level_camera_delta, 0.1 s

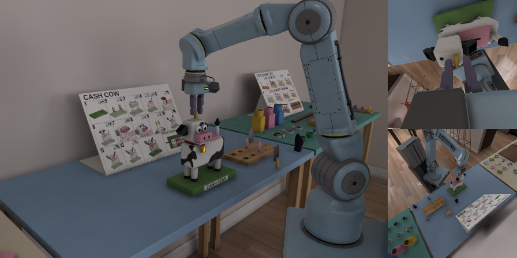R 6 215 976, 0 100 -1, 68 1 74, 19. Base. Camera 461, 0 27 96, 100 -2 0

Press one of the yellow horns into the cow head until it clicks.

R511473505 B500500500
